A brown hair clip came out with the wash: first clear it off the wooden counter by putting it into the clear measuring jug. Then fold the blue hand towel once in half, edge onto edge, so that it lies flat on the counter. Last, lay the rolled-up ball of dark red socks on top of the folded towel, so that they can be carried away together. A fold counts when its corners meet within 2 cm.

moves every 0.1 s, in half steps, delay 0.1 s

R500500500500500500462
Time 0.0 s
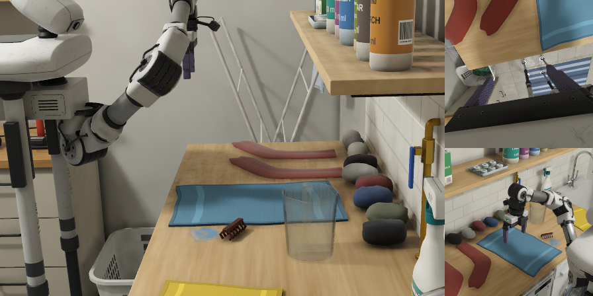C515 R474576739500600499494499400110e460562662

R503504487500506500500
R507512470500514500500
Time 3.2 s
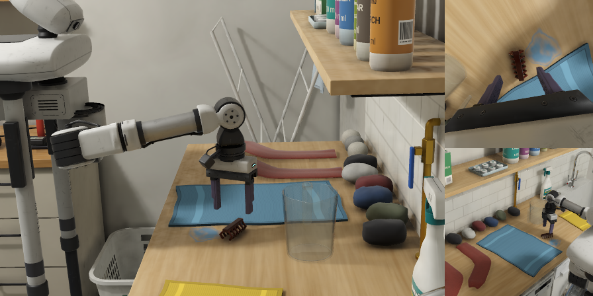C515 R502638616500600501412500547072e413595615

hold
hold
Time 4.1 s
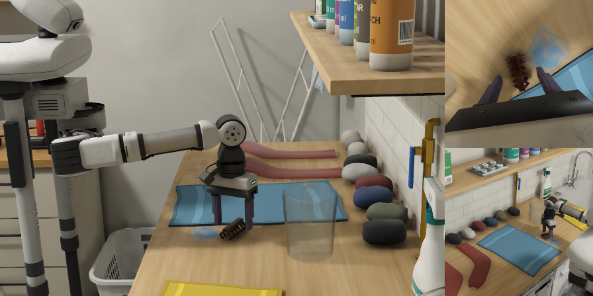C515 R501648617499600500413500550072e413600614

R499504498499500498500
hold
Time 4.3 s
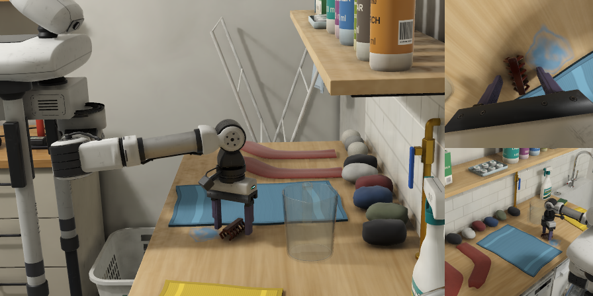C515 R501650617500600501413500550064e412601613

R500500500500500500473
hold
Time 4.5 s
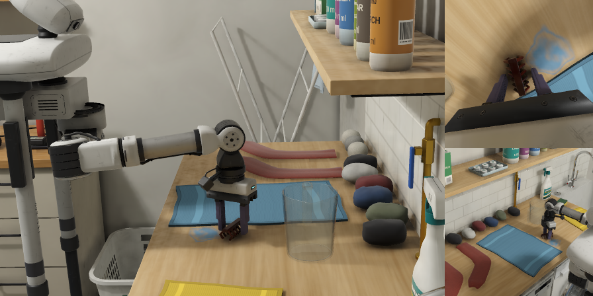C515 R501650617500600500413500550043e412601613

hold
hold
hold
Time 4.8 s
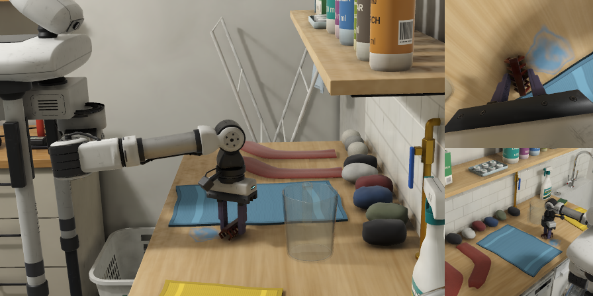C515 R501650617500600500413500550037e412601613

R502476499500498500490
R502450499497496499500
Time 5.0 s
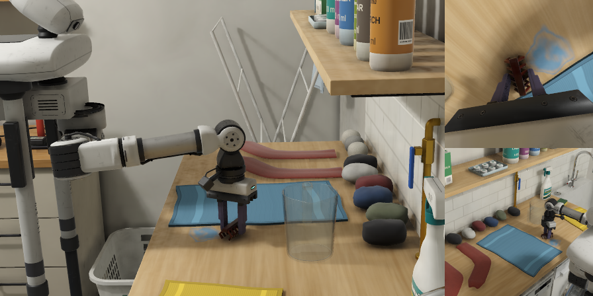C515 R501650617500600500413500550037e412601613

R502422499497494499500
R501406497497494499500
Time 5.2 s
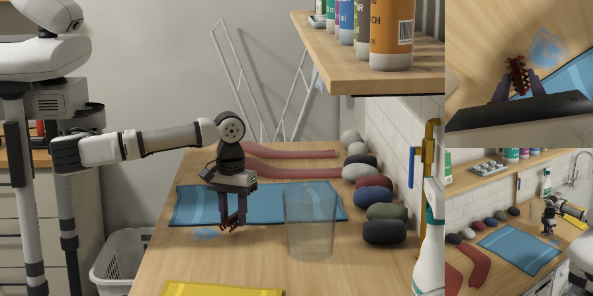C515 R501643617501600499412501548037e412598614

R503394496496492497500
R506392495495492498500
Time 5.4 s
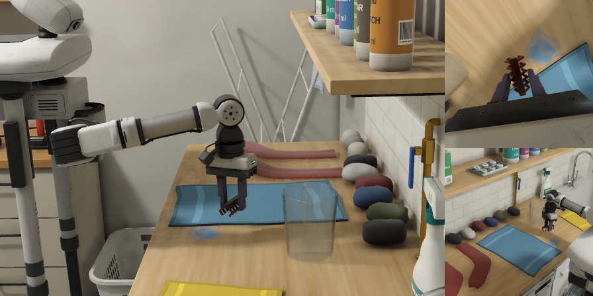C515 R502630616502600498411502545037e413591616

R516396487494486496500
R528404479491480496500
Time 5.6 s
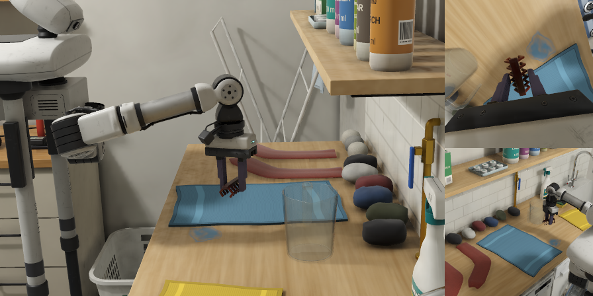C515 R502621616502600496410503543037e414588617

R542430468487474493500
R556456461485470492500
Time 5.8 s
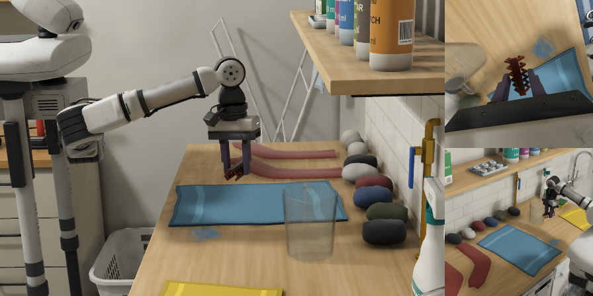C515 R506611613505600493407507535037e417583619

R564478454482468491500
R567490451482466491500
